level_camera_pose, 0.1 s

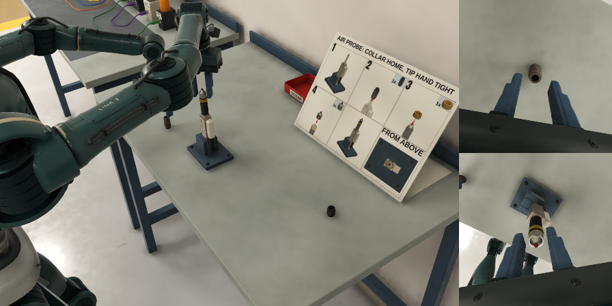R -117 640 1064, 0 100 0, 96 0 -27, 30. L -254 783 1211, 0 100 0, -66 0 75, 37. Base. Camera 850, -4 62 78, 100 7 0
R471660516500600500596500473030 L436696553500600500434500575037 B500500500

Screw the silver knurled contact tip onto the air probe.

R471660516500600500598500520030
